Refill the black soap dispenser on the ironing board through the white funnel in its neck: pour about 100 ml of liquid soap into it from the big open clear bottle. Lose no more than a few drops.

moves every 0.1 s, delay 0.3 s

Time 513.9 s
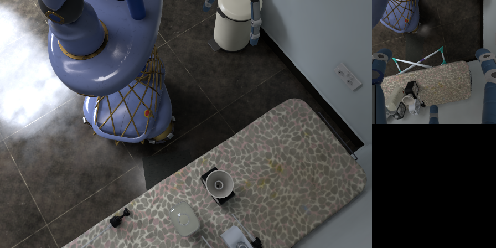C573 R533646360499600500598500481142t500418647i571541647m429541647e453581372

hold
R500502497500499499500
R500506493500499497500
R499513485499497494500
R498521477498495491500
R496528469496494488500
R494533463494493486500
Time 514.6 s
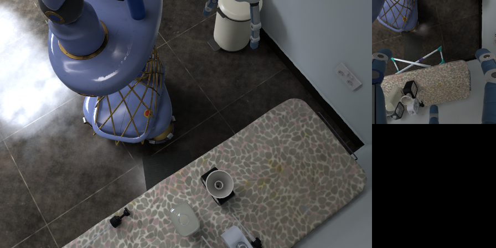C573 R534648358503600500598497483142t500418647i571541647m429541647e452580371

R490536461492492486500
R487536462491492486500
R485534463489493486500
R484533463487493487500
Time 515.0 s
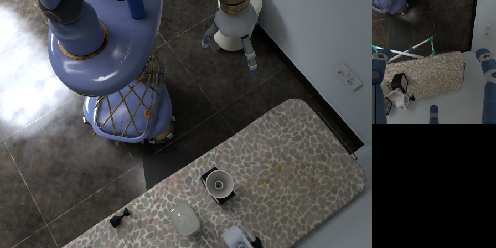C573 R532661343521598494598479494142t500418647i571541647m429541647e445578369

R483532464486494488500
R482532465485495489500
R480530466484495491500
R478529465483496492500
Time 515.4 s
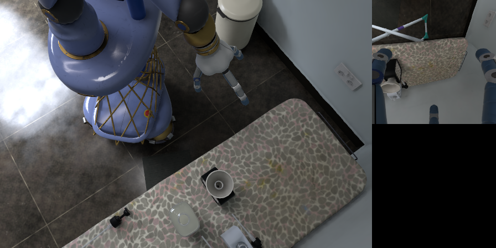C573 R527676326541589482591460510142t500418647i571541647m429541647e439576368

R478528466482497493500
R478527468482498495500
R478525468481498496500
R478524467481499497500
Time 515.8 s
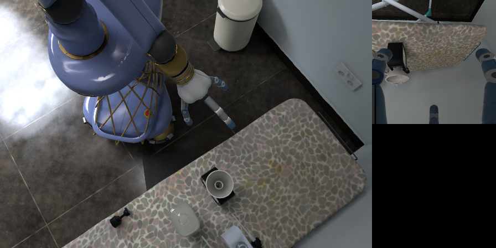C573 R519689310554576465584453527142t500418647i571541647m429541647e440578360

R479523467481500498500
R479521468481500499500
R479520468481501500500
R480520468481502501500
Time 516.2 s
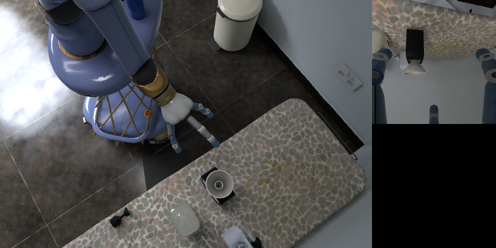C573 R509700295559561448580458542142t500418647i571541647m429541647e449584350

R482519467480502502500
R482518467480503502500
R483517467482503503500
R485515467483503504500
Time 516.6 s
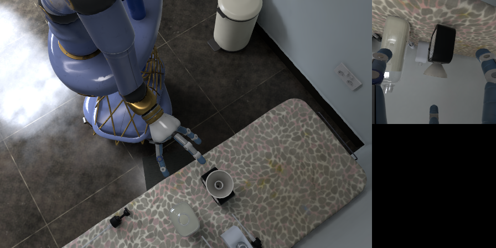C573 R501708281559545432581472551142t500418647i571541647m429541647e460597337

R487513470484504504500
R490511475487504503500
R493508482491503502500
R496505489494502502500
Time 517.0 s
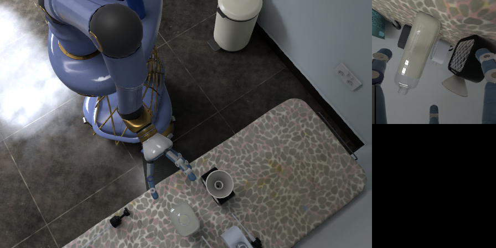C573 R494714266554528421584490554142t500418647i571541647m429541647e469614326

R498502494496501501500
hold
hold
hold
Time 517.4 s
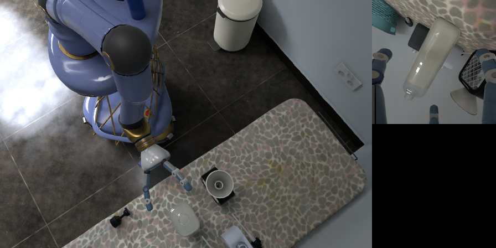C573 R491717259551519416586500551142t500418647i571541647m429541647e472625322

R503501494
R507502488
R512504480
R516505474501499500500
R516504473
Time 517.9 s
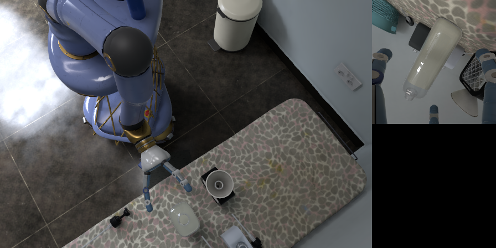C573 R492717258550518416586500551142t500418647i571541647m429541647e472626321

R514503476500499500500
R510503482
R506501489
R503500495
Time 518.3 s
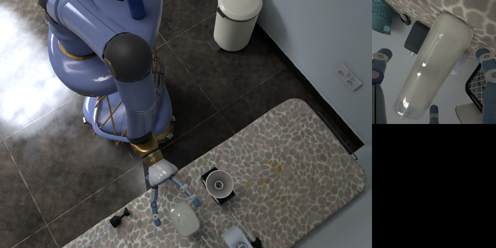C573 R498719247551518416585499552142t500418647i571541647m429541647e472629320

hold
hold
hold
Rt500502500i495497501m505497501
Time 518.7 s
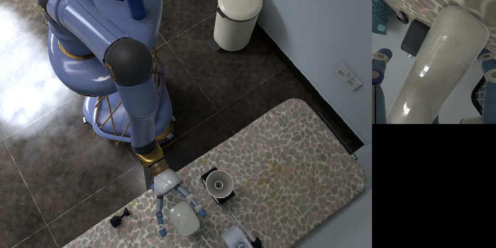C573 R501720242552518416585500552142t500418647i571541647m429541647e472631318

Rt500519506i480489506m520489506
Rt500531508i479488506m521488506
Rt500531506i479488504m521488504
Rt500531503i479488502m521488502
Rt500531499i479488500m521487500
Rt500531497i480486499m520487499
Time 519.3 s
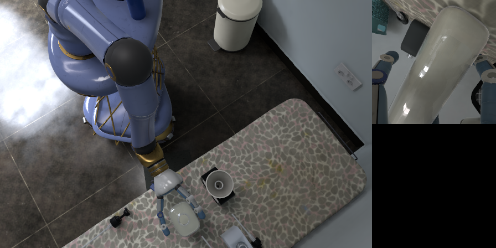C573 R501720242552518416585500552116t500434652i557533651m443533651e472631318

Rt500532495i482483498m518484498
Rt500535494i484481498m517482498
Rt500535493m515481499
Rt500535493m514481499
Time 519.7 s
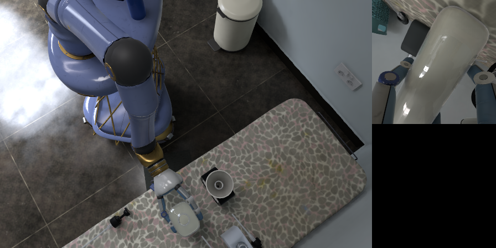C573 R501720242551518416585500552085t500453655i543530653m457530653e472631318

Ri485480499
R501499501
R501496501
R500490500
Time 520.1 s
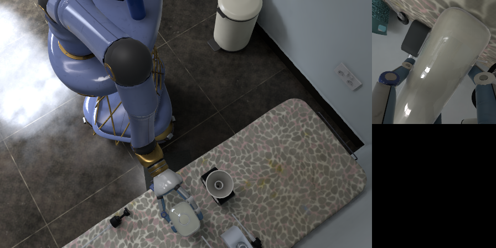C573 R501720241552519416585500552084t500455655i542531653m458531652e472631318

R500478500
R500469501499500501500
R500462503497500504500
R500462505495500508500
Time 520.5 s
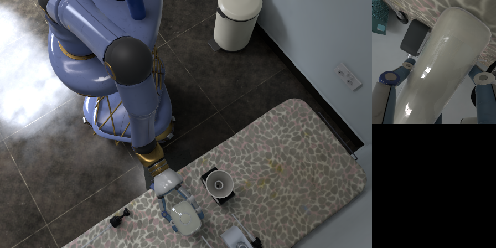C573 R501719242552519416585500553084t500456655i543531653m459532652e472629319

R501472508492500512500
R502484508490500515500
R503491508490500515500
R502493508490500515500
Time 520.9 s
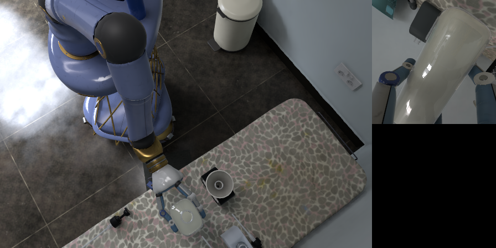C573 R501704243551519416585507553084t500456655i543531653m459532652e470616325

R501493508490500515500
R501494508490501515500
R500495506490501515500
R499496505490500515500
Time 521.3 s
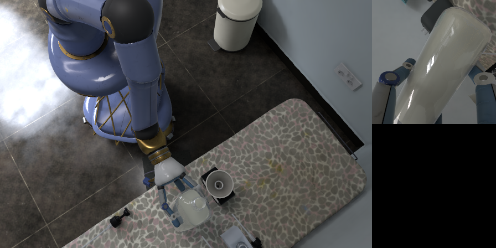C573 R502699246547518413580534550083t500456655i542532653m459532652e475614333

R496498503490500515500
R495499501490501515500e509508507
R495500500491501514500
R494501498492500513500
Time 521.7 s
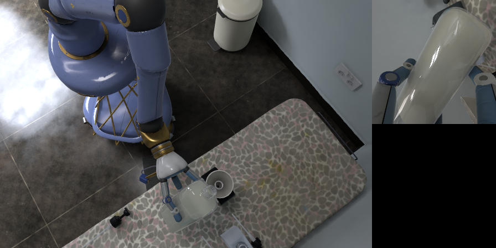C573 R502698249543515411569558543083t500457655i542532653m459533652e480615339

R494501498493500511500
R494501498495500508500
R496500499497500505500
R497500499498500503500
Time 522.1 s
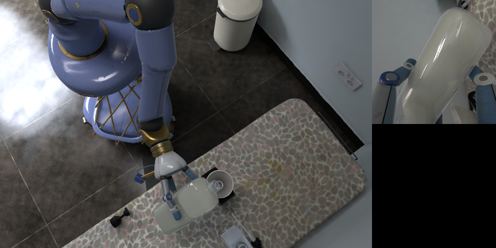C573 R500698249540511409554577533083t500457655i542533653m459533652e484619342

hold
hold
hold
hold
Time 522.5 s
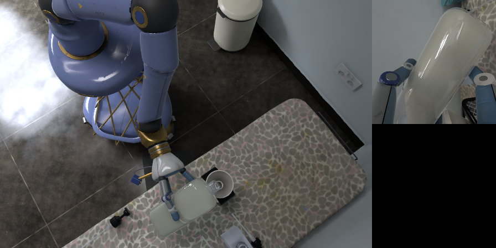C573 R498699248539510408547583529083t500457655i541533653m459533652e486621342

hold
hold
hold
R499499500498500502500
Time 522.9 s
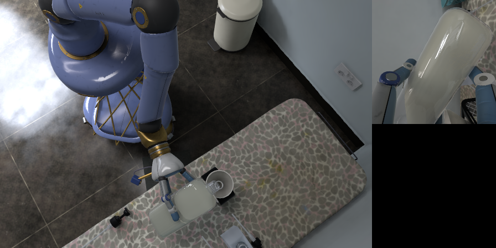C573 R498700248539510408547583529083t500457655i541533653m459533652e486622342

R498500500498501503500
R498502499497501504500
R497504499496500506500
R497505498495500507500
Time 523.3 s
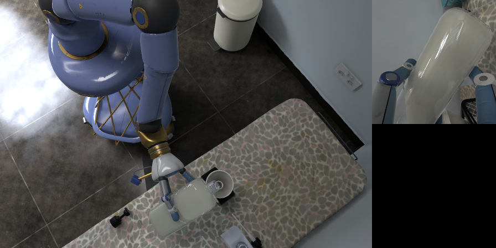C573 R498700248539509408546584528083t500457655i541533653m459533652e486622342

R496504498495500508500
R496502498494500509500
R496499499494500509500
R497496499494500509500
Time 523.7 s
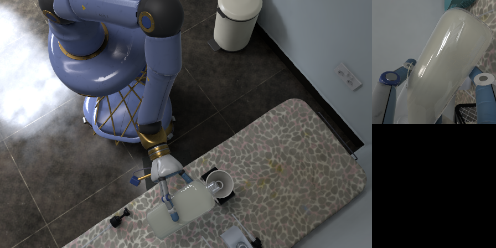C573 R497702247538507408539589523083t500457655i541533653m459533652e488626342

R497494499494501509500
R498494499495501508500
R499494500496500506500
R499494500497500504500
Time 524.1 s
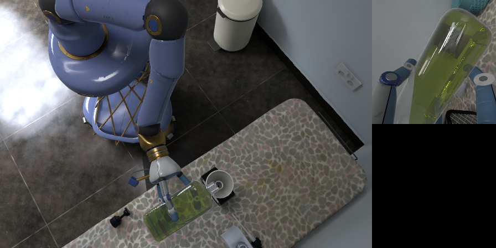C573 R496702246537504407526595515083t500458655i541533653m459533652e491630344

R499495500498500503500
hold
hold
hold
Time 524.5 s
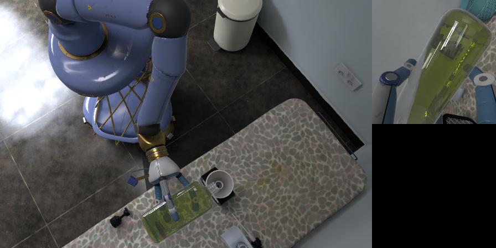C573 R495700246536502407517598509083t500458655i541533653m459533652e492631346

R499498501499500501500
hold
hold
R500498500
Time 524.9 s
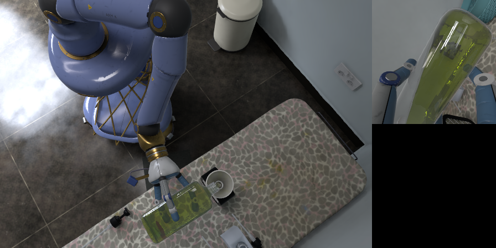C573 R495700245536502407516598508083t500458655i541533653m459533652e492632346

hold
hold
R499497500
hold
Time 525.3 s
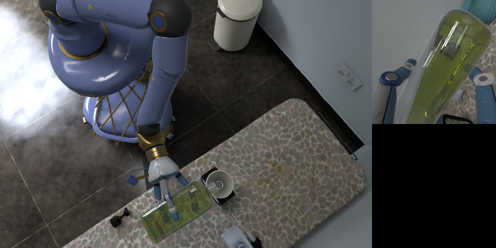C573 R495700246536502407515599508083t500458655i541533653m459533652e492632346

hold
R500498501500500501500
hold
hold
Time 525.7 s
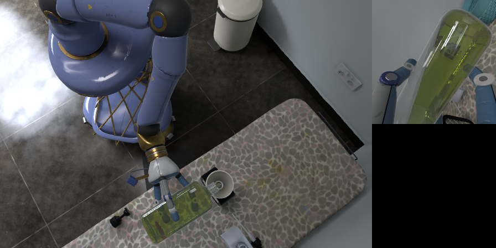C573 R495700245536502407515599508083t500458655i541533653m459533652e492632346

hold
R499498500499500500500
hold
hold
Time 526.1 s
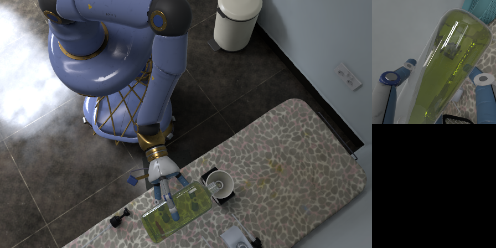C573 R495700246536502407514599508083t500458655i541533653m459533652e492631346

R500498501
hold
hold
R500498500500500501500
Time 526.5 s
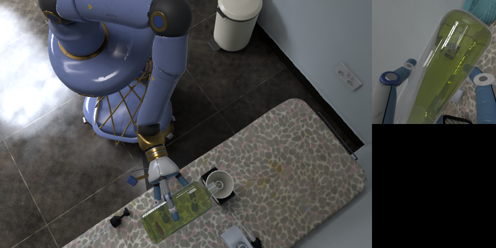C573 R495700245536502407514599507083t500458655i541533653m459533652e492632346

hold
hold
hold
hold
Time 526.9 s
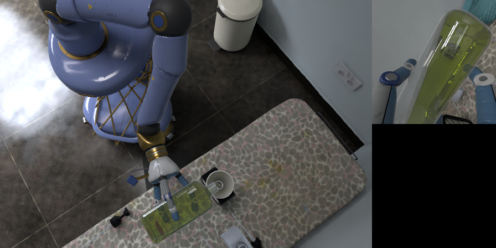C573 R495700246536502407514599507083t500458655i541533653m459533652e492632347

hold
hold
hold
hold
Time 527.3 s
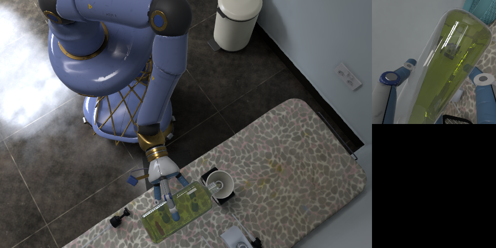C573 R495699245536502407513599507082t500458655i541533653m459533652e492632347

hold
hold
hold
hold
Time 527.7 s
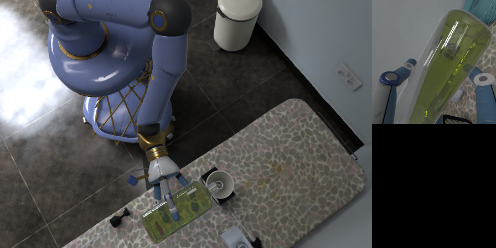C573 R495699245536502407513599507082t500458655i541533653m459533652e492632347

hold
hold
hold
hold
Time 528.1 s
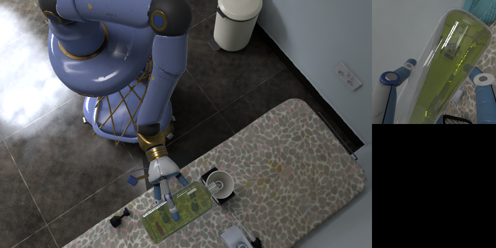C573 R495699245536502407513599507082t500458655i541533653m459533652e492632347

hold
hold
hold
hold
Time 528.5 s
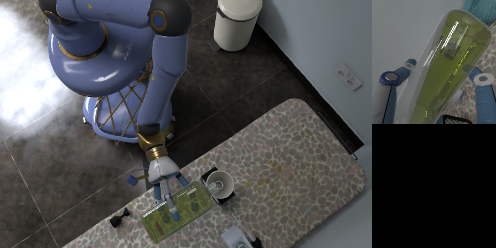C573 R495699245536502407513599507082t500458655i541533653m459533652e492632347

hold
hold
hold
hold
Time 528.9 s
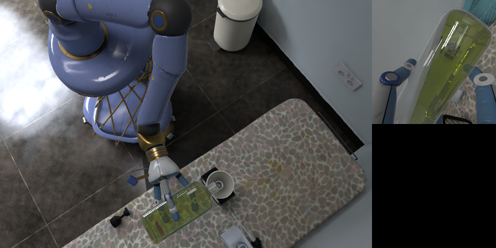C573 R495699245536502407513599507082t500458655i541533653m459533652e492632347

hold
R499497501
R499497501499501500500
hold
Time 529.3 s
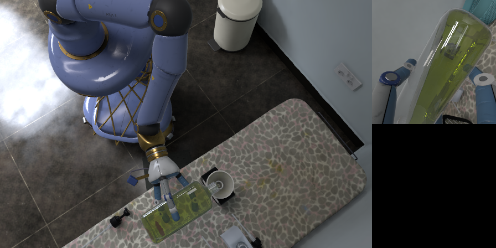C573 R495699245536502407513599507082t500458655i541533653m459533652e492632347

hold
hold
hold
R500498501500500501500
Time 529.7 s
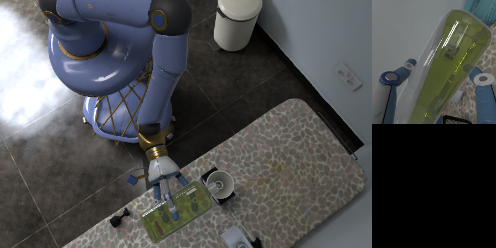C573 R495699246535501407513599506082t500458655i541533653m459533652e492632347

hold
hold
R499498500
hold
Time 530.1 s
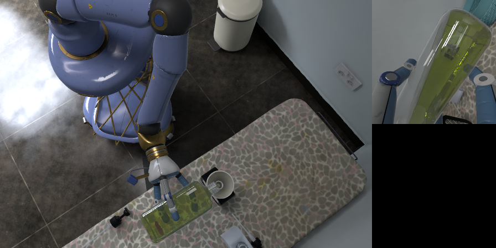C573 R495699246535502407513599507082t500458655i541533653m459533652e492631347

hold
R500498500499500500500
hold
hold
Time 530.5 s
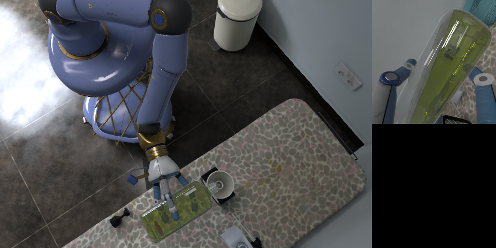C573 R495699246535502407513599507082t500458655i541533653m459533652e492631347

R500498501
R500498501500500501500
hold
R499498500
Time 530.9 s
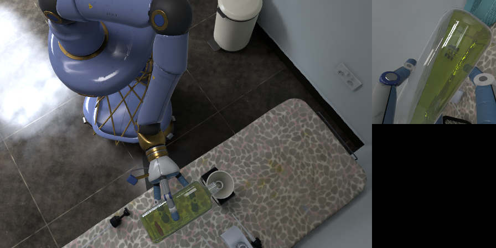C573 R495699246535501406513599506082t500458655i541533653m459533652e493632347

hold
hold
R500497501
hold
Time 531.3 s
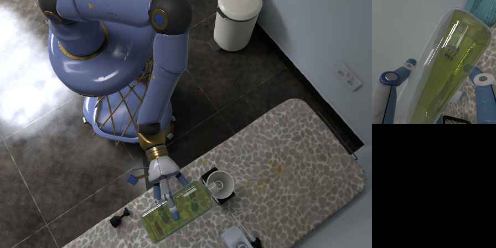C573 R495699246535501406512599506082t500458655i541533653m459533652e493631347

hold
hold
hold
R499499500499500501500
